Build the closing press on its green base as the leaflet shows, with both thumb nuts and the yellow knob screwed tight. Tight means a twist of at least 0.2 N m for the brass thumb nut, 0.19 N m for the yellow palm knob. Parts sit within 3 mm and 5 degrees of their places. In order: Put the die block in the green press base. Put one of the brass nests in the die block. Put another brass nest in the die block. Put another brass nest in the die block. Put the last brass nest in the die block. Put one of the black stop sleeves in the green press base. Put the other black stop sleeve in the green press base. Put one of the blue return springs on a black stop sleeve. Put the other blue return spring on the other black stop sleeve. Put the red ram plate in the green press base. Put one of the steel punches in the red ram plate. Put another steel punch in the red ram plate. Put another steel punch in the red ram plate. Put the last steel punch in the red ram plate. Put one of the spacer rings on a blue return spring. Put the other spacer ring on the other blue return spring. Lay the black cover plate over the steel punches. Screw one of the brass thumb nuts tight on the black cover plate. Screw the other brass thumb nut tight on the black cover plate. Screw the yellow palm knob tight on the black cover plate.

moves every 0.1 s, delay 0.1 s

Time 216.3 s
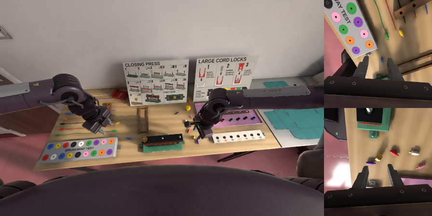C557 R552655306500600500475500597043e614548287 L432637307500600500540500591042e379540264 E498556

R500500499500502500488
R500503499500509500500
R499506500500517500500
R498508500500525500500
R498509499500530500500
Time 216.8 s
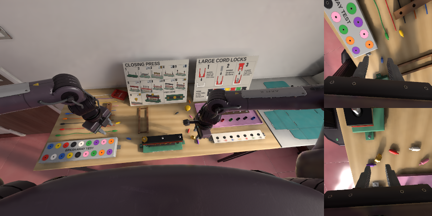C557 R552657306500600500494500600031e613549288 L432637307500600500540500591042e379540264 E498556

R498510499500532500500
R498511499501531500500
R498511499501527500500
R499512499500520500500
R500516500500511500500
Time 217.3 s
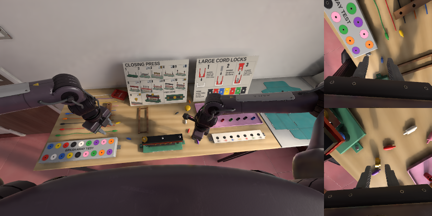C557 R551663306500600500547500588031e612555289 L432637307500600500540500591042e379540264 E498556

R500519500500504500500e493507506
R500519499
R500514499500500500468
R501507499
hold
